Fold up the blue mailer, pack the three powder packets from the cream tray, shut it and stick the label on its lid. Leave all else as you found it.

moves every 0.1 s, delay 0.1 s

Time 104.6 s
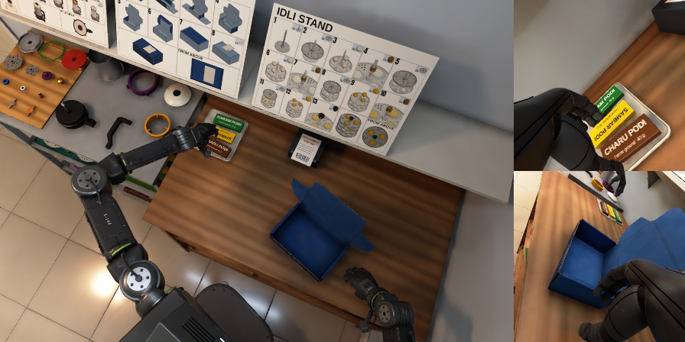C568 R572792275500600500451500587035t513516605i518563605m504563605r489563602l477565591e577744183 L456800401499600500453499412055t512494604i518427605m504427605r490427602l477427592e385741337

hold
hold
R500499497 L500499498
hold
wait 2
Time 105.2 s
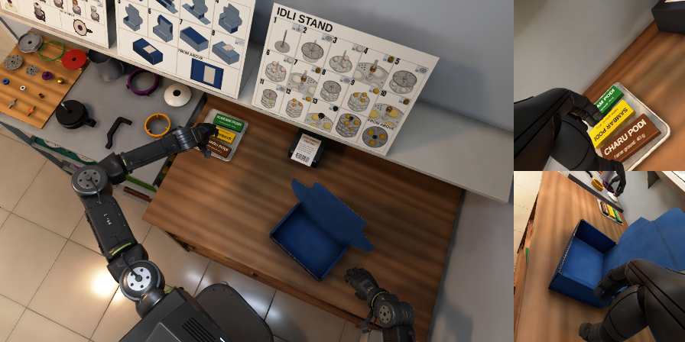C568 R572792275500600500451500587035t513516605i518563605m504563605r489563602l477565591e577744182 L456800401499600500453499412055t512494604i518427605m504427605r490427602l477427592e385741337

hold
L503522504498500501500e512501509
L507544510496500502500e526506515
L509559514496499502500e536510520
L509558515
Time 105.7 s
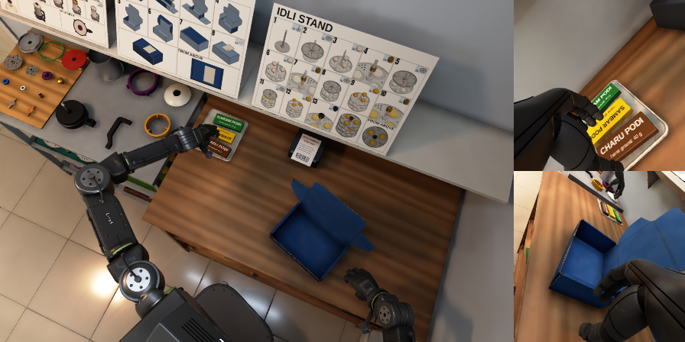C568 R572792275500600500451500587035t513516605i518563605m504563605r489563602l477565591e577744182 L458808403498600497453496412055t512494604i518427605m504427605r490427602l477427592e391742341

L507548511499500501500
L504535505500500500500
L501520501
L500510500
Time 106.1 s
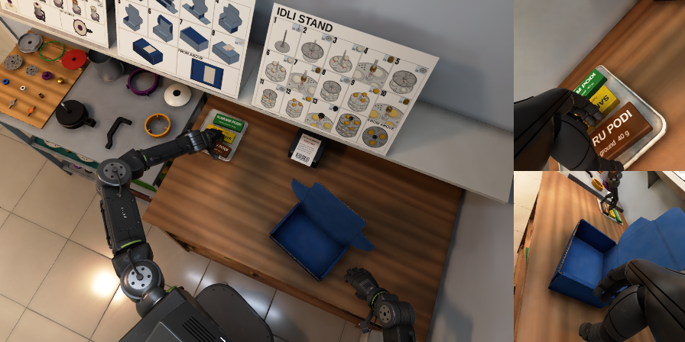C568 R572792275500600500451500587035t513516605i518563605m504563605r489563602l477565591e577743182 L460824406496600494453493412055t512494604i518427605m504427605r490427602l477427592e398746344

hold
L500501499t500497500i500503500m500503500r500503500l500503500
L500501499t500491500i500508500m500508500r500508500l500509500
Lt500492500i500509500m500509500r500509500l500504500
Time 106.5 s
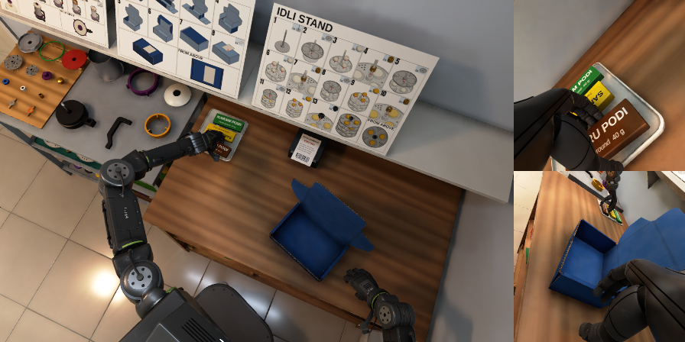C568 R572792275500600500451500587035t513516605i518563605m504563605r489563602l477565591e577743182 L460825406497600495453494412052t513493604i518428605m503428605r490428602l477429592e399746344

Lt500495500i500502500m500502500r500505500l500503500
Lt501490499i499504500m500502500r500504500l500502500
Lt501484497i499506499m500502499r500502500l500503500
Lt501485498
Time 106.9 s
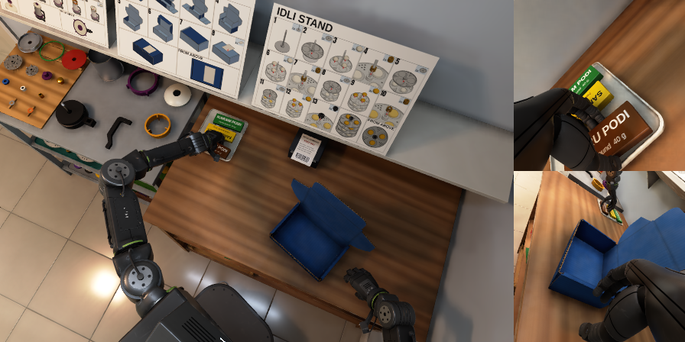C568 R572792275500600500451500587035t513516605i518563605m504563605r489563602l477565591e577743182 L460825406497600495453494412041t513487604i518434605m504433605r489434602l477434592e399746344

Lt500485498i500509499m500506499r500503499l500503500
hold
hold
Lm500505499
hold
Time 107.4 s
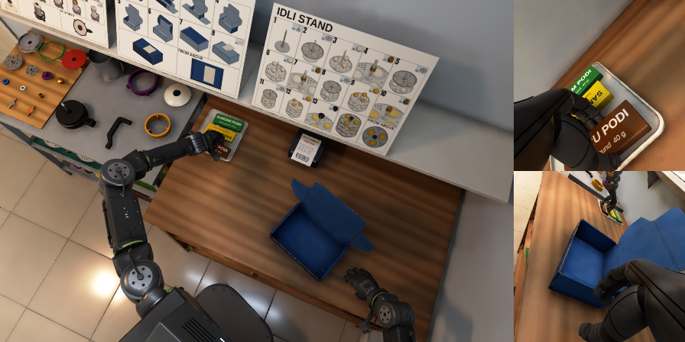C568 R572792275500600500451500587035t513516605i518563605m504563605r489563602l477565591e577743182 L460825406497600495453494412039t513486605i517434605m503434605r489435602l477437592e399746344

hold
L498484496
L495469492
L491455483
L489450474500502500500
L496456466500507500500
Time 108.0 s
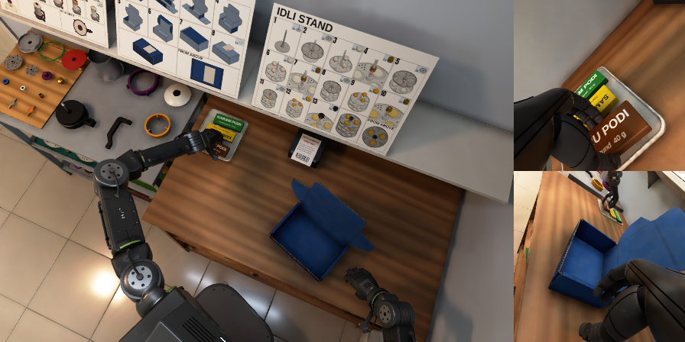C568 R572792275500600500451500587035t513516605i518563605m504563605r489563602l477565591e577743182 L458816403497600495453494412039t513486605i517435605m503434605r489435602l477437592e391743341

L506466463500512500500t499485497m500504499
L517479462499518500500
L525488462499522500500
L529493462499525500500
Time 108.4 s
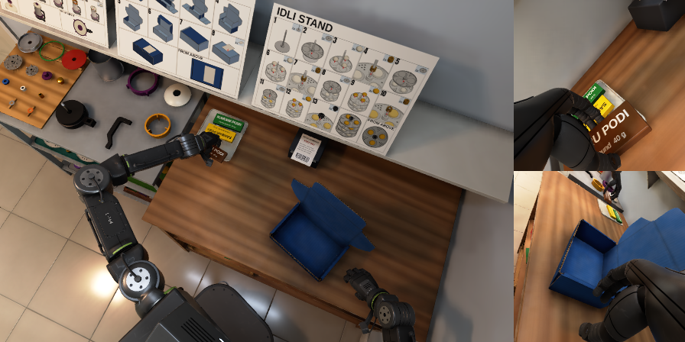C568 R572792275500600500451500587035t513516605i518563605m504563605r489563602l477565591e577743182 L460806392496600496442494419039t513486605i517435605m503434605r489434602l477437592e385741337

L531494462500525500500
L531494461500526500500
L532494461500526500500
L532495461499526500500
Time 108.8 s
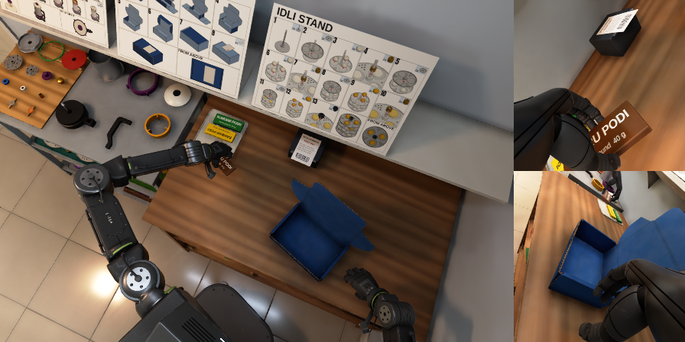C568 R572792275500600500451500587035t513516605i518563605m504563605r489563602l477565591e577743182 L470804380495600497422494438039t513486605i517435605m503434605r489434602l477437592e387741338

L532495462499525500500
L531495462499525500500e516498510
L531495461500525499500e518497510
L531494461500525499500
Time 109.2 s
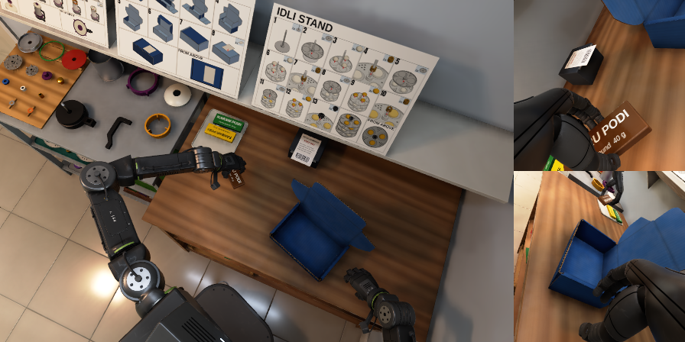C568 R572792275500600500451500587035t513516605i518563605m504563605r489563602l477565591e577743182 L480803368494600498407493463039t513486605i517435605m503434605r489434602l477437592e392741341

L531494462500525500500
L532494462500525500500
L532494462500526500500
L531494462499526500500
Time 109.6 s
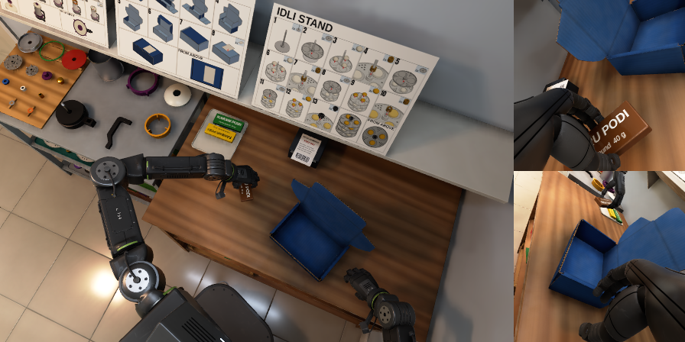C568 R572792275500600500451500587035t513516605i518563605m504563605r489563602l477565591e577743182 L491801356493600501401494490039t512486605i517435605m503434605r489434602l477437592e399740345

L530495462499525500500
L531495463499525499500
L532495463500525499500e537498510
Re500499500 L534497463500524499500
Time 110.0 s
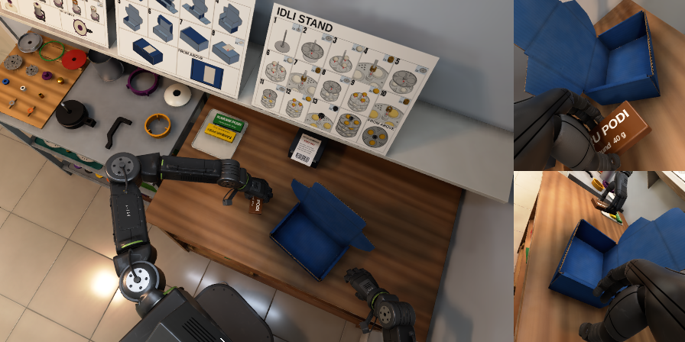C568 R572792275500600500451500587035t513516605i518563605m504563605r489563602l477565591e577744182 L501800344494600502402494519039t512486605i517435605m503434605r489434602l477437592e410741348

L536498463500522500500e547501507
L540500461500519500500e552504505
L545503459500517500500e557508502
L550504457500514499500e561506499
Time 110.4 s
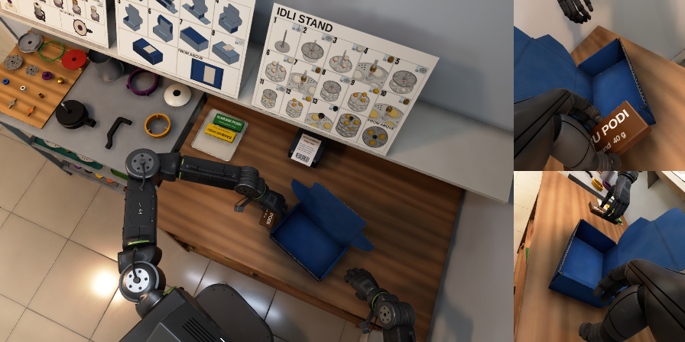C568 R572792275500600500451500587035t513516605i518563605m504563605r489563602l477565591e577743182 L514800332494600503410493542039t512486605i517435605m503434605r489434602l477437592e426741350

L554505455500512499500e567507494
L556506455500510499500e568508489
L556506457500510499500e568509484
L554509459500509499500e564509480
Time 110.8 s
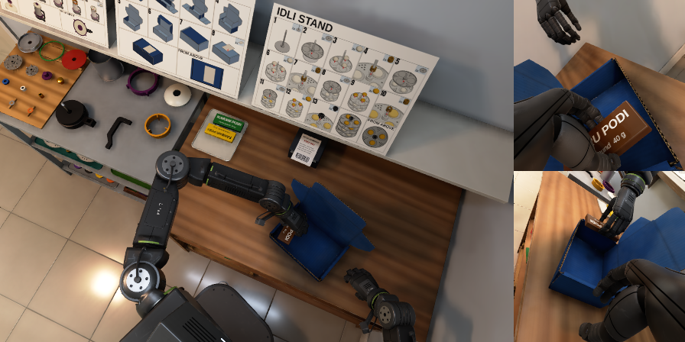C568 R573792275500600500451500587035t513516605i518563605m504563605r489563602l477565591e577743182 L531801318495600504417493555039t512486605i517435605m503434605r489434602l477437592e447743348

L549514463500508499500
L538525473500505499500
L526536483500503499500
L513547494t498485497
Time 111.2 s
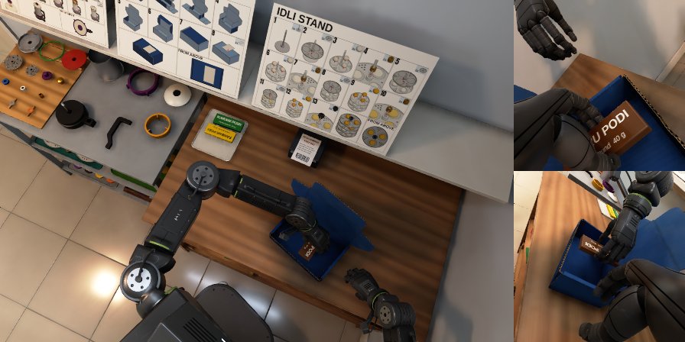C568 R573792275500600500451500587035t513516605i518563605m504563605r489563602l477565591e577743182 L547807307495600504422493562039t512486605i517435605m503434605r489434602l477437592e463748341

L505551500
L500545502e506525491
L499534502t500489498i500506499m500503499r500502500
L498520501t500496500i500502500m500501500r500501500
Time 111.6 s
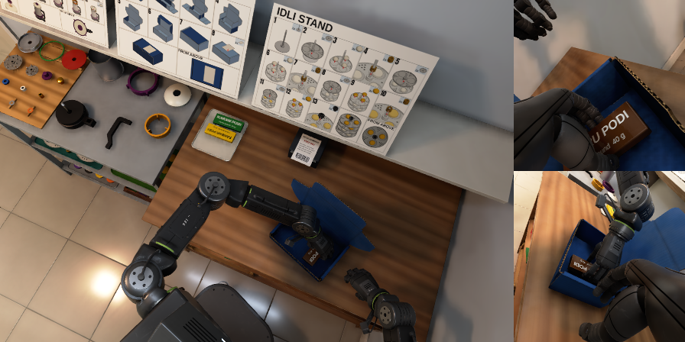C568 R573792275500600500451500587035t513516605i518563605m504563605r489563602l477565591e577744182 L550822306495600504422494563039t511486604i517435605m503434605r489434602l477437592e466757338

Lt501500500i500499500m500499500r500499500l500499500
Lt501501500i500498500r500499500l500498500
Lt501501500i500498500m500498500r500498500l500497500
Lt500502500i500497500m500497500r500497500l500497500
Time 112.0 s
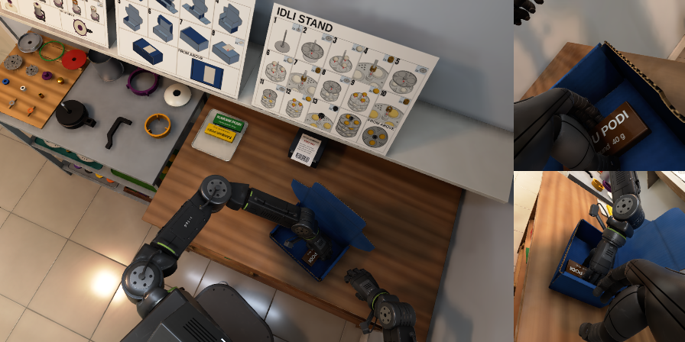C568 R573792275500600500451500587035t513516605i518563605m504563605r489563602l477565591e577744182 L550826307496600504422494562043t511488604i518433605m503433605r489433602l477436592e466758337

Lt500506500i500495500m500494500r500494500l500493500
Lm500495500r500496500l501493500
Lt501504500m500498500
Lt501501500
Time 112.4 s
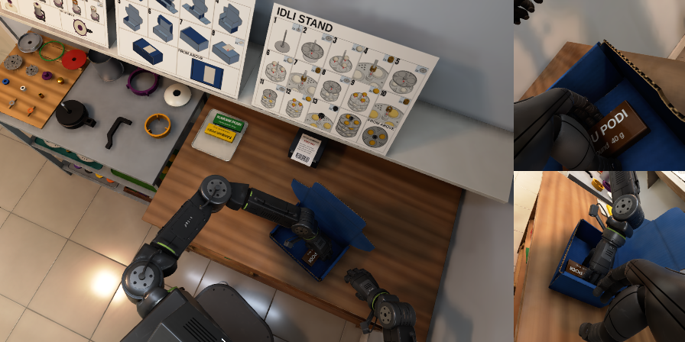C568 R573792275500600500451500587035t513516605i518563605m504563605r489563602l477565591e577744182 L550826307496600504422494562053t511493605i518428605m503427605r489428602l477429592e466758337

Ll500498500
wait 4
L498499500
hold
hold
hold
L498486500
L497471500
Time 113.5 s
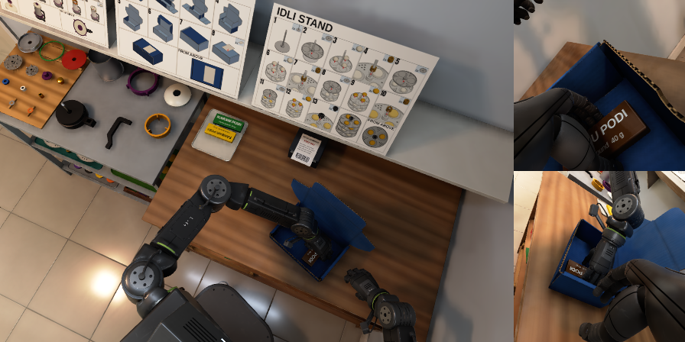C568 R573792275500600500451500587035t513516605i518563605m504563605r489563602l477565591e577744182 L549826307496600504422494562053t512494605i518428605m503428605r489428602l477426592e466757337

L494452500
L489443501e488469513
L477449510500498500500e478468517
L465460520500495500500
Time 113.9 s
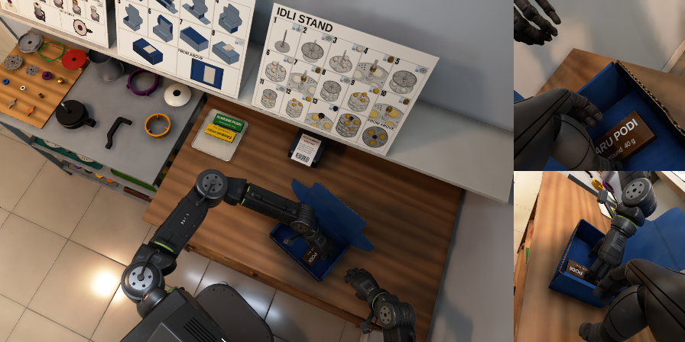C568 R573792275499600500451500587035t513516605i518563605m504563605r489563602l477565591e577744182 L548812307496600504422494562053t512494605i518428605m503428605r489428602l477426592e462748342

L453474532500493501500
L445483539499491501500
L441489542499490501500
L440491543499490500500e434492512
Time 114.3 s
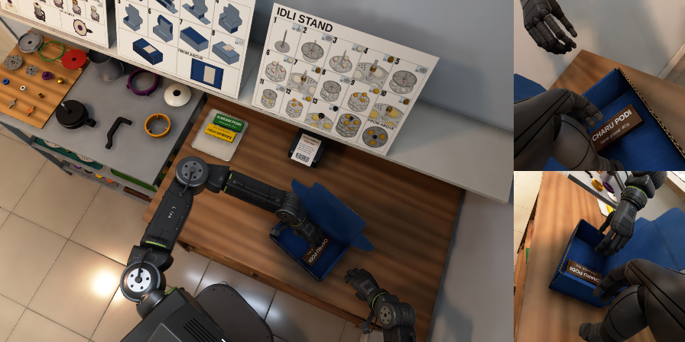C568 R573792275499600500451500587035t513516605i518563605m504563605r489563602l477565591e577744182 L533803317496600504417494556053t512494605i518428605m503428605r489428602l477426592e443744348

L442492544500488500500
L445494545500487500500
L451497546500483501500
L457499547500481501500
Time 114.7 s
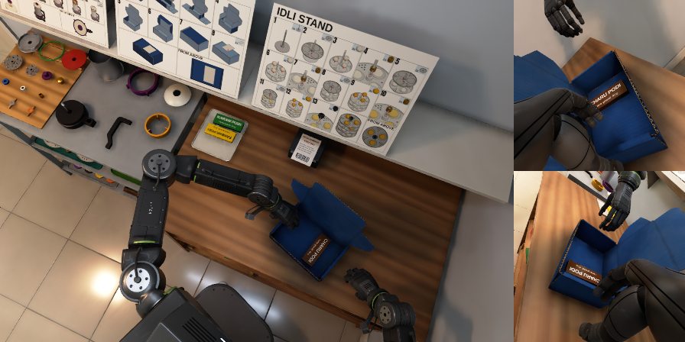C568 R572792275500600500451500587035t513516605i518563605m504563605r489563602l477565591e577744182 L515800331496600503410495544053t512494605i518428605m503428605r489428602l477426592e422741350

L463502547500478501500
L467503547500476500500
L469503547501475500500
L470502546501474499500e472496493
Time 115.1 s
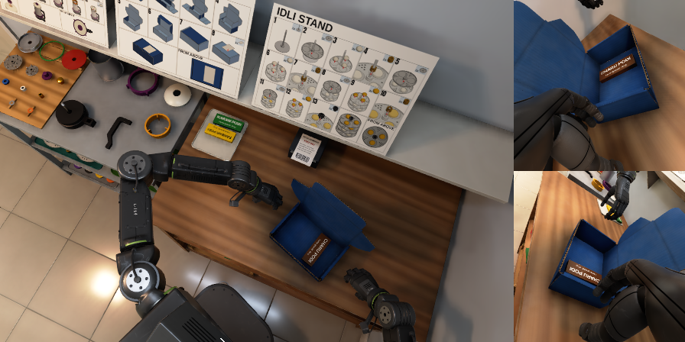C568 R572792275500600500451500587035t513516605i518563605m504563605r489563602l477565591e577744182 L503801346495600502402495521053t512494605i518428605m503428605r489428602l477426592e409742348

L471500546501474499500
L472499545501474499500
L473500545501474499500
L473501546501474499500
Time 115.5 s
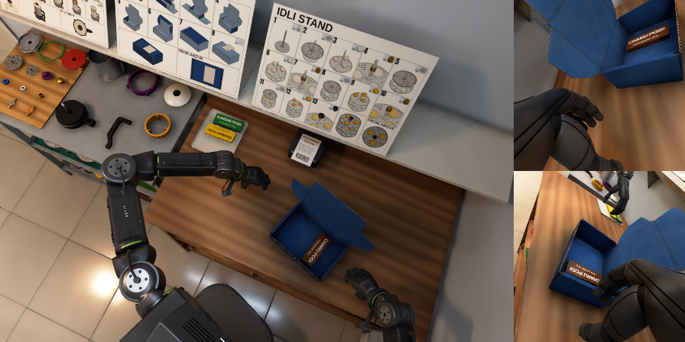C568 R572792275500600500451500587035t513516605i518563605m504563605r489563602l477565591e577744182 L494801361496600501400496492053t512494605i518428605m503428605r489428602l477426592e401740345

L473503545500474500500
L473503545500474500500
L473503545501474500500
L473502545501474499500
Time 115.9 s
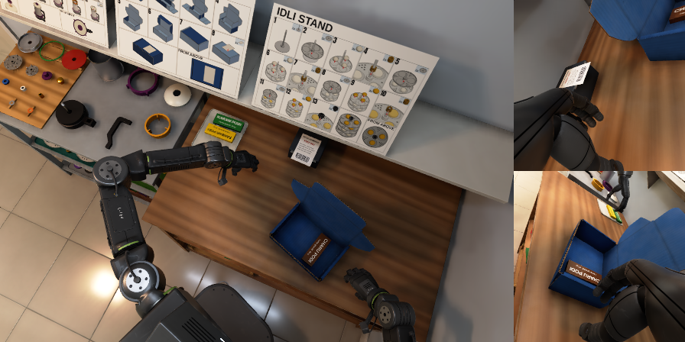C568 R572792275500600500451500587035t513516605i518563605m504563605r489563602l477565591e577744182 L486802376496600499407496463053t512494605i518428605m503428605r489428602l477426592e396741343

L473502545501475499500
L473502545501474499500
L473502545501474499500
L473502545502474500500e504499502
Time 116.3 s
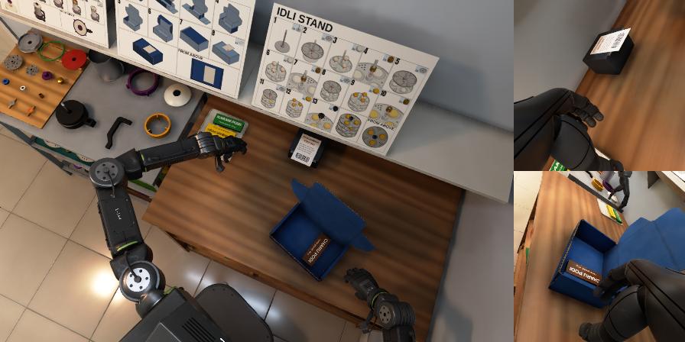C568 R572792275500600500451500587035t513516605i518563605m504563605r489563602l477565591e577744182 L477803391497600499422497438053t512494605i518428605m503428605r489428602l477426592e395741343

L472503544501474500500e506497503
L472502543501474500500
L471501544501474499500
L472500543501476499500
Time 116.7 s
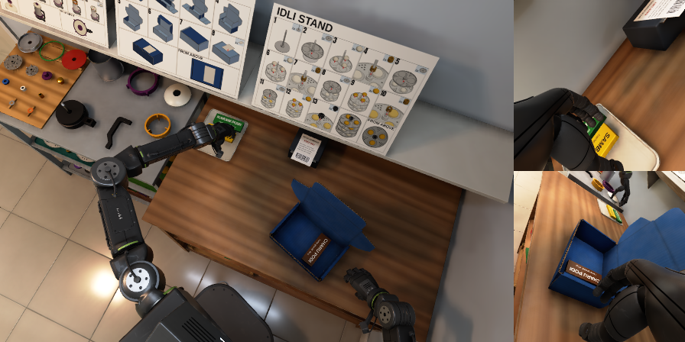C568 R572792275500600500451500587035t513516605i518563605m504563605r489563602l477565591e577744182 L468805406498600498443498418053t512494605i518428605m503428605r489428602l477426592e397741344

L479499531501482500500
hold
hold
hold
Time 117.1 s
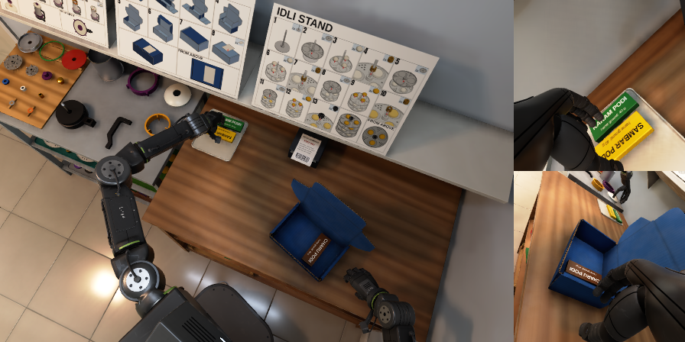C568 R572792275500600500451500587035t513516605i518563605m504563605r489563602l477565591e577744182 L461805416499600499460498409053t512494605i518428605m503428605r489428602l477426592e399741344

L500499499501500500500
hold
hold
L504519505500499500500
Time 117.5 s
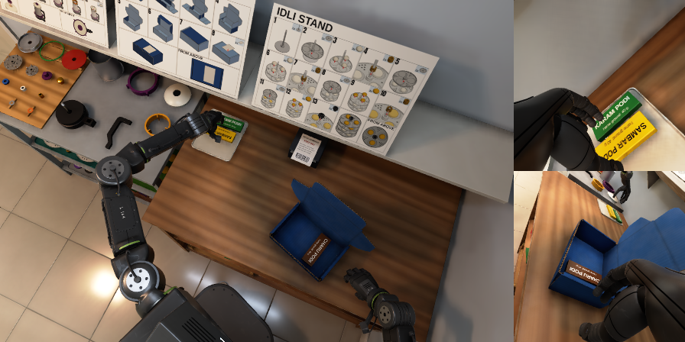C568 R572792275500600500451500587035t513516605i518563605m504563605r489563602l477565591e577744182 L461805416499600499460499408053t512494605i518428605m503428605r489428602l477426592e399741344

L508538511500498500500
L510551514
L509550514
L505541509
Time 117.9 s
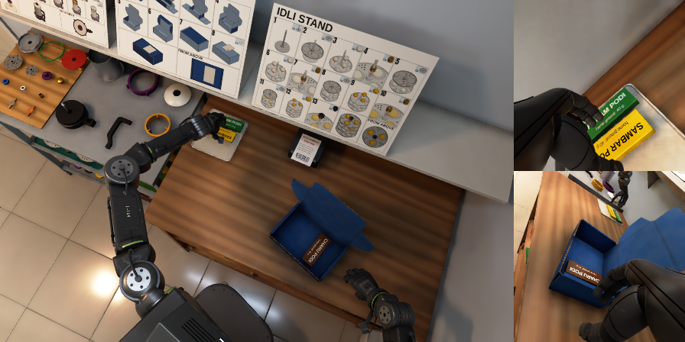C568 R572792275500600500451500587035t513516605i518563605m504563605r489563602l477565591e577744182 L464816420499600499461498408053t512494605i518428605m503428605r489428602l477426592e407747347

L501531504
L499519500
hold
hold
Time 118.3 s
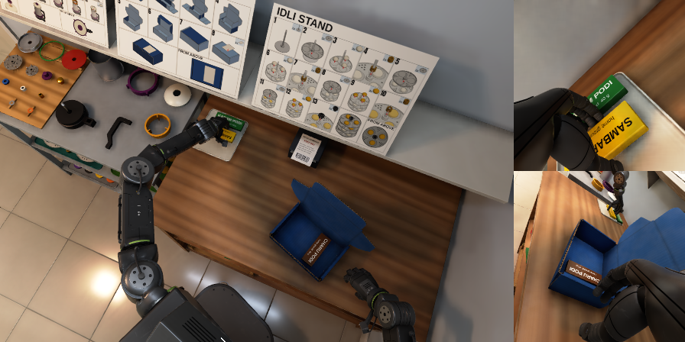C568 R572792275500600500451500587035t513516605i518563605m504563605r489563602l477565591e577744182 L465826421499600499461499408053t512494605i518428605m503428605r489428602l477426592e411751347

Lt500497500i500502500m500503500r500503500l500503500
Lt500492500i500508500m500509500r500509500l500508500
Lt500499500i500502500m500503501r500505500l500505500
Lt500494500i500502500m500502500r500504500l499504500
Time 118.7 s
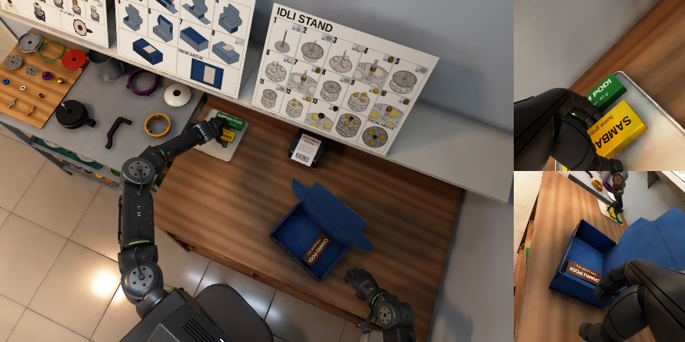C568 R572792275500600500451500587035t513516605i518563605m504563605r489563602l477565591e577744182 L465826421499600500461500408045t512490605i518432606m503432605r489433602l477432592e412751347

Lt501488499i500505500m500502500r500504500l499503500
Lt501483497i500508499m500503499
Lr501502500
Lt500485497i500510498m500505499r501503500l500503500
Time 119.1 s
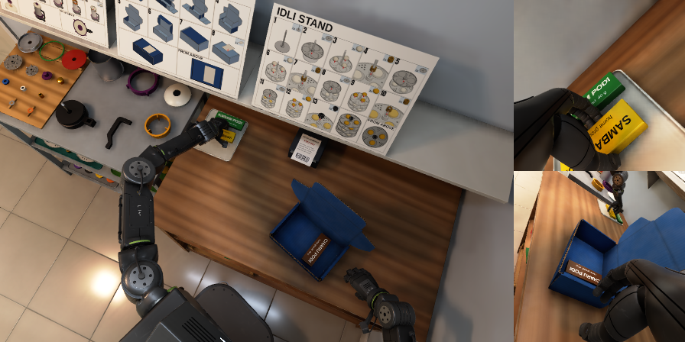C568 R572792275500600500451500587035t513516605i518563605m504563605r489563602l477565591e577744182 L465826421499600499461499408039t513485604i518433605m503433605r489435602l476435592e412751347

Li500510499
Lt500486498
Li500509499
hold
hold
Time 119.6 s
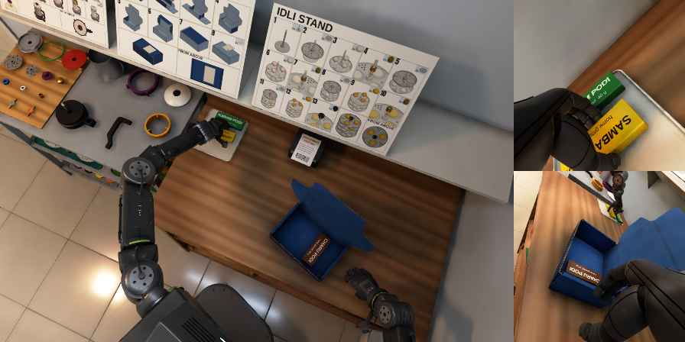C568 R572792275500600500451500587035t513516605i518563605m504563605r489563602l477565591e577744182 L465826421499600499461499408039t513486605i518434605m503434605r490435602l476438592e412751347

hold
hold
L500499498
L501499498
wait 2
L500499498
hold
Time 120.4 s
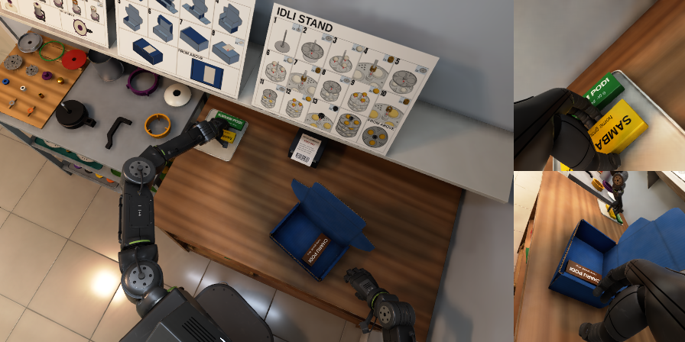C568 R572792275500600500451500587035t513516605i518563605m504563605r489563602l477565591e577744182 L465826421499600499461499408039t513486605i518434605m503434605r490435602l476438592e412751347

hold
L498484495
L496468491
L492453481e468476494
L490448472500501500500e461475490
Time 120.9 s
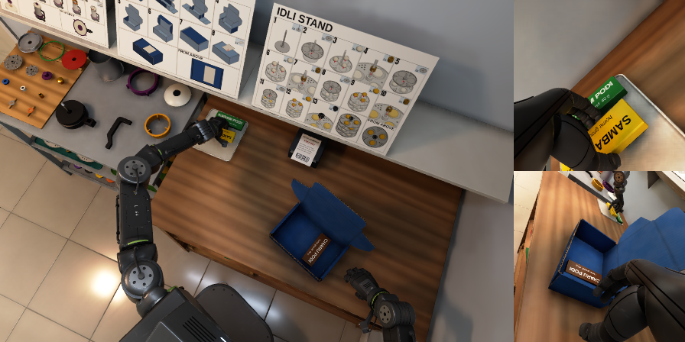C568 R572792275500600500451500587035t513516605i518563605m504563605r489563602l477565591e577744182 L464819419499600499462499408039t513486605i518434605m503434605r490435603l476438592e406747347

L494455463500506500500
L502466457500512500500
L513479455499518500500
L521487455499522500500
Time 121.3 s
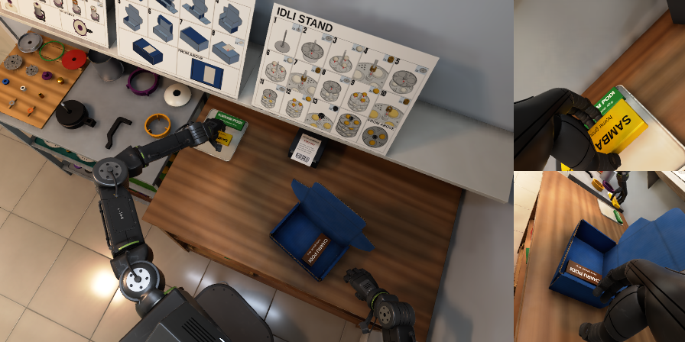C568 R572792275500600500451500587035t513516605i518563605m504563605r489563602l477565591e577744182 L464807407499600500453500412039t513486605i518434605m503434605r490435603l476438592e394742343

L525492456499525500500
L527494457499526500500
L527494457499527500500
L528495456499527500500
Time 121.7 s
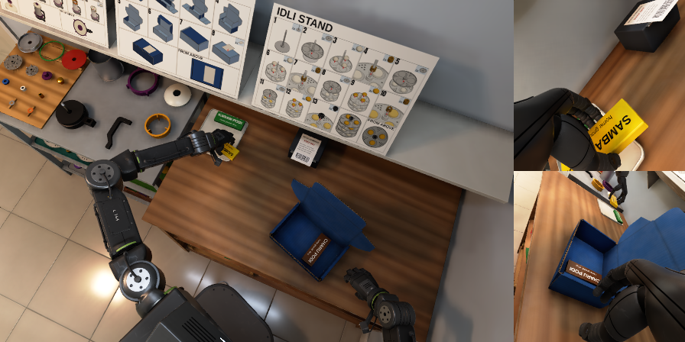C568 R572792275500600500451500587035t513516605i518563605m504563605r489563602l477565591e577744182 L472805393498600500430499428039t513486605i518434605m503434605r490435603l476438592e392741341

L528495455500527499500t499485497m501504500r500503499
L528494455500526499500
L528494455500526499500e509497505
L529494455499526500500
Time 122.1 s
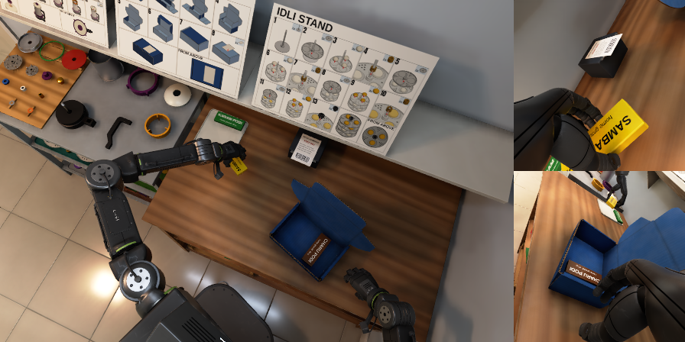C568 R572792275500600500451500587035t513516605i518563605m504563605r489563602l477565591e577744182 L481803379499600501413499452039t513486604i518434605m504434605r489435602l476438592e393741342

L528495455499527500500
L527496456499527500500
L526496455500527500500
L525495456500526500500
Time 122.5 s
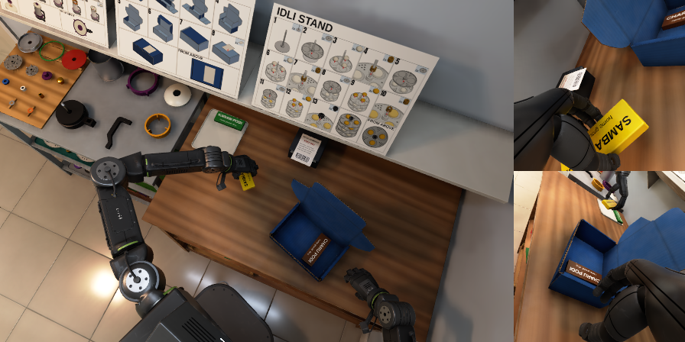C568 R572792275500600500451500587035t513516605i518563605m504563605r489563602l477565591e577744182 L490802365499600501402499479039t512486604i518434605m504434605r489435602l476438592e397741344

L526495455500526500500
L526495456499526500500
L527495456499526499500e526499509
L527495457499526499500e530499509
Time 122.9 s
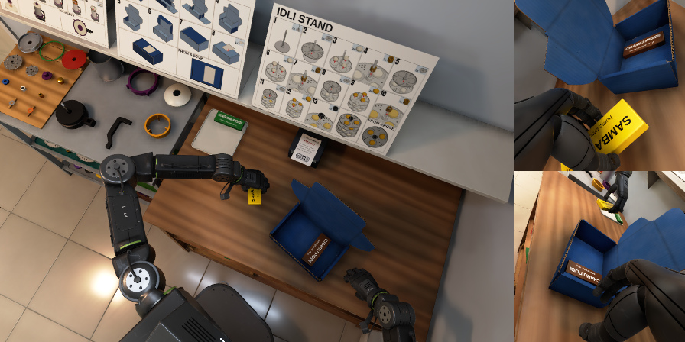C568 R572792275500600500451500587035t513516605i518563605m504563605r489563602l477565591e577744182 L499801351499600501400499509039t512486604i518434605m504434605r489435602l476438592e404741346

L529496457500526499500e534499509
L531497457500525500500
L535499457500523500500
L540501457499521500500
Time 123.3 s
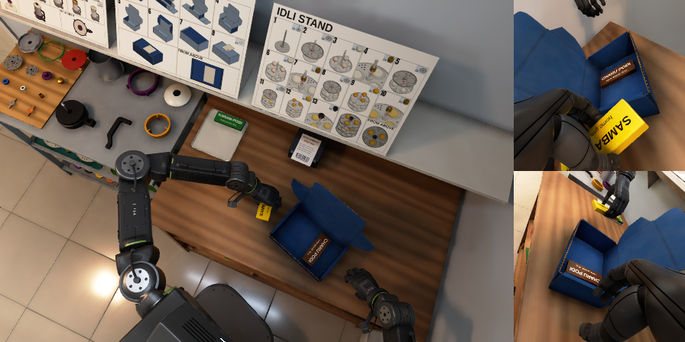C568 R572792275500600500451500587035t513516605i518563605m504563605r489563602l477565591e577744182 L509800338499600501407499536039t512486604i518434605m504434605r489435602l476438592e416741349

L547504457499520500500t501485497
L552506458500518500500e566508499
L554511460500515499500e566508495
L552516465500513499500
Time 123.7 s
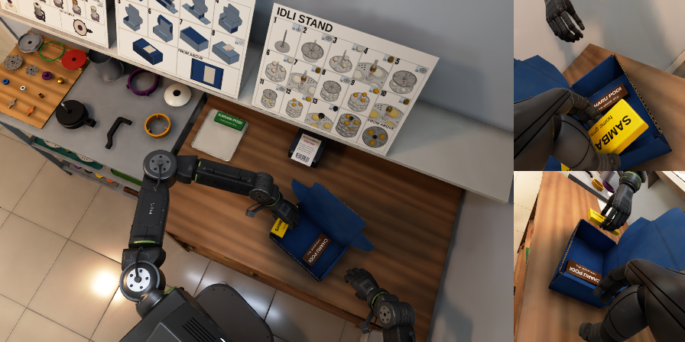C568 R573792275500600500451500587035t513516605i518563605m504563605r489563602l477565591e577743182 L525802324499600501417499555039t513486604i518434605m504434605r489435602l476438592e436743350

L541528474500509499500
L528538484500506499500
L514548493
L506551498
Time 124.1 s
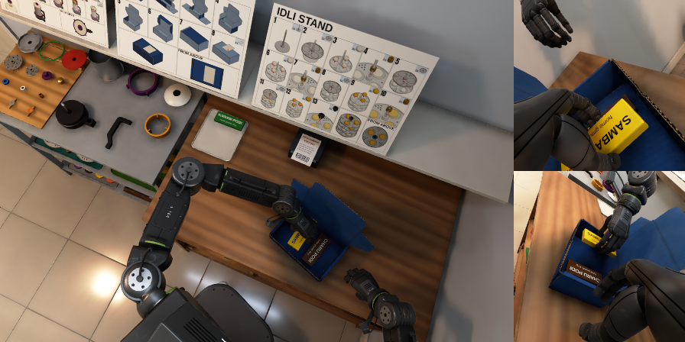C568 R573792275500600500451500587035t513516605i518563605m504563605r489563602l477565591e577744182 L537813317499600500422499562039t513486604i518434605m504434605r489435602l476438592e450750346

L501545500501500499500e509524492
L500534500t500489498i500506499m500503499r500502500e508518493
L499520501t500496500i500502500m500501500r500501500e504509496
Lt500501500i500499500m500499500r500499500l500499500
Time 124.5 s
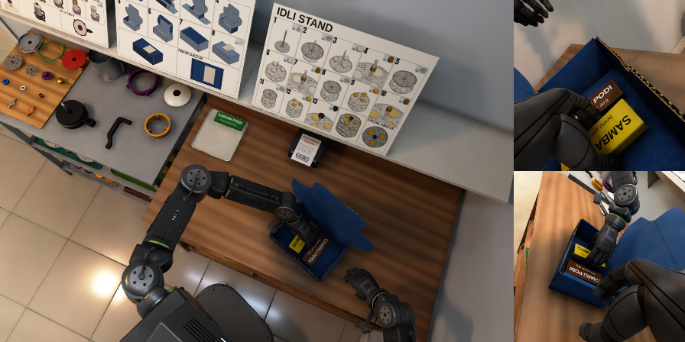C568 R573792275500600500451500587035t513516605i518563605m504563605r489563602l477565591e577743182 L538825317499600501422499563040t513487604i518434605m504434605r489435602l476438592e452757344

Lt500501500i500499500m500498500r500499500l500498500
Lt500501500i500498500m500498500r500498500l500497500
L499500500500500500500t500502500i500497500m500497500r500497500l500497500
Lt500506500i500494500m500494500r500494500l500493500
